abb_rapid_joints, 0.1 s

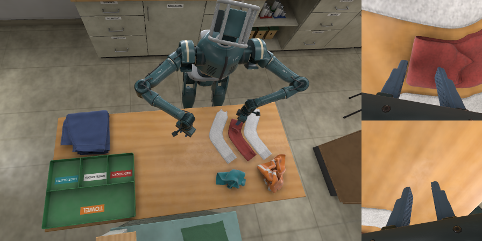R joints 84 54 -86 106 -94 90 -84, 448 -247 161, 0 0 -100, -70 -72 0, 30. L joints 85 49 -115 126 -116 65 -36, 347 170 39, 10 -5 -99, 87 -48 11, 44. Torso joints 413. Base. Camera 833 -403 1323, -37 12 -92, 11 99 8
T_ROB_R: MoveAbsJ [83.9,54.4,-85.6,106.3,-93.9,90.4,-84.2], vmax, fine, tool0;
T_ROB_R: g_MoveTo 30.1;
T_ROB_L: MoveAbsJ [85.2,49.2,-115.4,125.5,-115.8,64.9,-35.8], vmax, fine, tool0;
T_ROB_L: g_MoveTo 43.9;
Set_torso [412.8];
Set_base [0.0,0.0,0.0];

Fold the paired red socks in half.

T_ROB_L: MoveAbsJ [83.6,49.2,-116.0,125.6,-119.2,63.9,-34.4], vmax, fine, tool0;
